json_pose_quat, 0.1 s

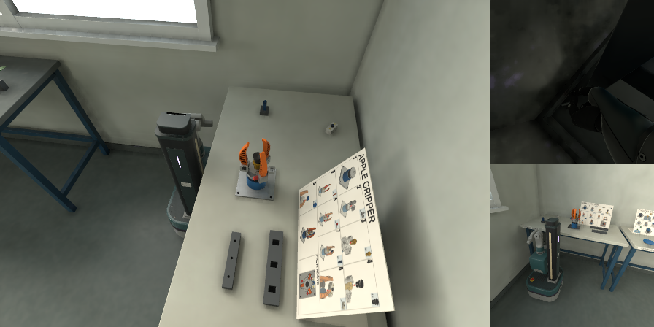R 418 -709 68, 59 -28 -76, -81 -30 -51, 0, tips 33 78 95, 29 110 121, 5 40 64, -10 38 59, -22 38 54. Base. Camera -793 -380 1653, 60 9 -79, 14 -99 -1
{"arm": {"position": [0.418, -0.709, 0.068], "rotation": [0.078, -0.733, 0.586, -0.338], "gripper": 0.000, "thumb": [0.033, 0.078, 0.095], "index": [0.029, 0.110, 0.121], "middle": [0.005, 0.040, 0.064], "ring": [-0.010, 0.038, 0.059], "little": [-0.022, 0.038, 0.054]}, "base": [0.000, 0.000, 0.000]}

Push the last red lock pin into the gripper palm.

{"arm": {"position": [0.417, -0.712, 0.065], "rotation": [0.076, -0.730, 0.588, -0.341]}}
